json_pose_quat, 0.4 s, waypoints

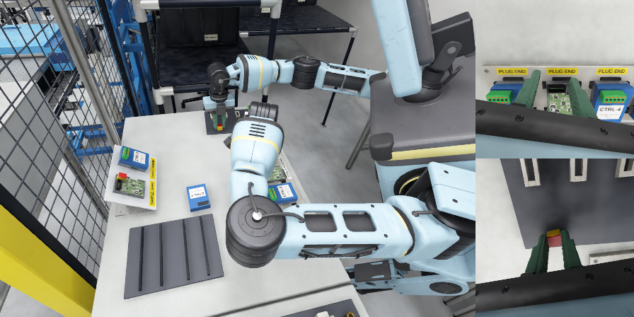R 672 -117 29, 0 0 -100, -78 -62 0, 20. L 453 97 60, 1 0 -100, 35 -94 0, 43. Base. Camera 334 603 624, 24 -67 -70, -93 -36 3
{"right": {"position": [0.672, -0.117, 0.029], "rotation": [0.001, -0.901, 0.435, 0.000], "gripper": 0.020}, "left": {"position": [0.453, 0.097, 0.060], "rotation": [0.000, -0.984, -0.180, -0.006], "gripper": 0.043}, "base": [0.000, 0.000, 0.000]}

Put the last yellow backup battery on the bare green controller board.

{"right": {"rotation": [0.001, -0.901, 0.434, 0.000], "gripper": 0.011}, "left": {"position": [0.520, 0.158, 0.059], "rotation": [0.002, -0.991, 0.130, -0.004], "gripper": 0.073}}
